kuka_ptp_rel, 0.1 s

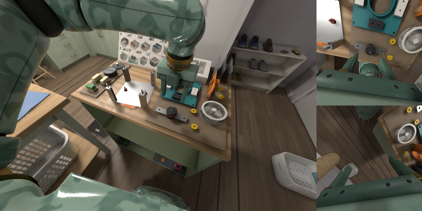R joints 150 67 -108 108 -119 141 -163, 419 -360 1113, 0 0 -100, 50 87 0, 110. L joints 125 18 -102 101 141 -99 100, 461 32 989, 0 1 -100, -17 -99 -1, 62. Torso joints 236. Base. Head 14 51. Camera 185 18 1264, 61 16 -78, 25 -97 0

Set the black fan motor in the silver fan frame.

L: PTP_REL {A1 -1.18, A2 -0.17, A3 -0.48, A4 0.36, A5 -1.76, A6 1.06, A7 0.11}
